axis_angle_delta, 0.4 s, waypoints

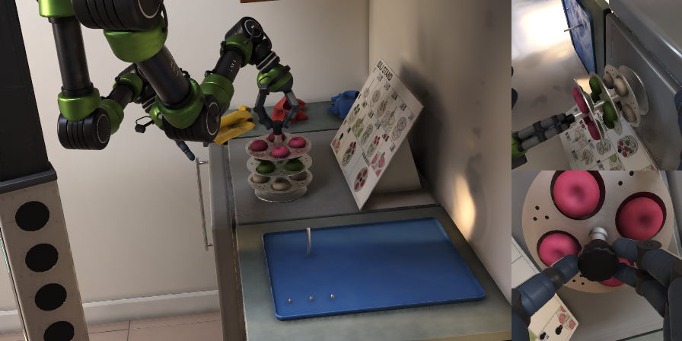R 538 120 1047, 1 0 -100, -75 66 0, 26, tips 0 -22 145, 12 21 147, -12 21 146. L 345 299 985, 18 -92 -35, 30 39 -87, 126, tips 0 75 145, 12 -74 147, -12 -74 147. Base. Camera -230 -1378 1704, 38 82 -42, 89 -45 -7

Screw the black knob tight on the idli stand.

right position: 0.0 0.0 -0.1; rotation: -0.02 0.01 -1.00 10.0; gripper: 1.1; thumb: 0.0 0.6 -0.2; index: 0.0 -0.5 -0.1; middle: 0.0 -0.4 -0.1
left position: 0.0 0.0 0.0
base: 0.0 0.0 0.0
